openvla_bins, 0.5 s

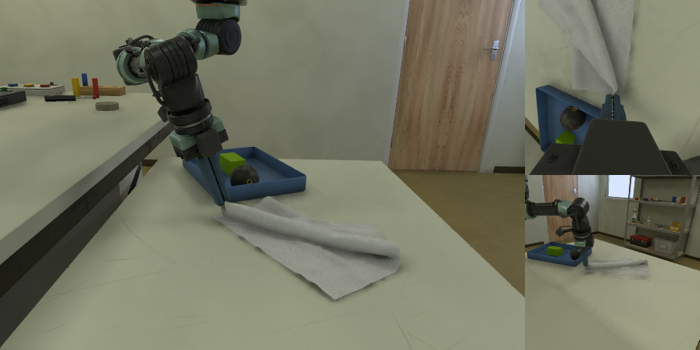R -72 38 695, 25 83 49, -77 48 -42, 2. Camera 1019, 2 -95 -32

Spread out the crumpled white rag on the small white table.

137 140 135 132 131 120 0
